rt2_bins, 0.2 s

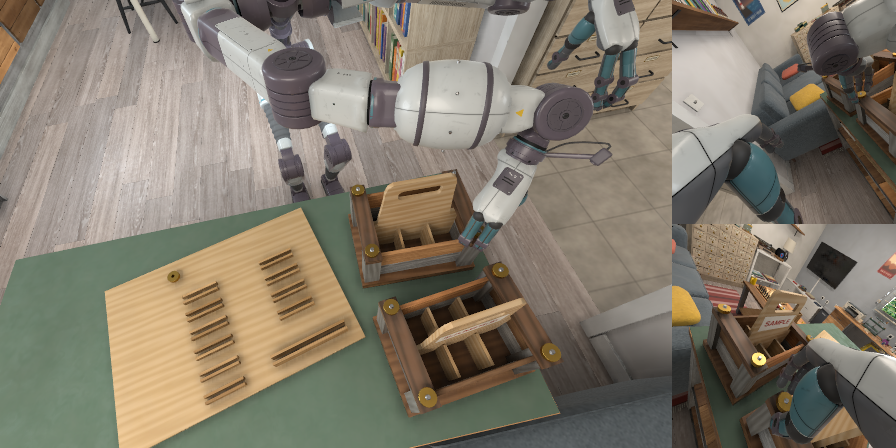R 870 201 913, 0 0 -100, 44 -90 0, 40, tips 22 27 153, 34 87 154, 9 88 155. L 679 498 1046, 0 1 -100, -100 -1 0, 119, tips 21 14 152, 30 -130 154, 6 -130 154. Camera 1088 -155 1523, -49 11 -86, 34 94 -7

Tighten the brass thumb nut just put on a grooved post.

0 128 129 128 128 128 128 169 128 128 128 128 128 128 128 128 128 128 128 128 128 128 128 0 128 128 128 128 128 128 128 128 128
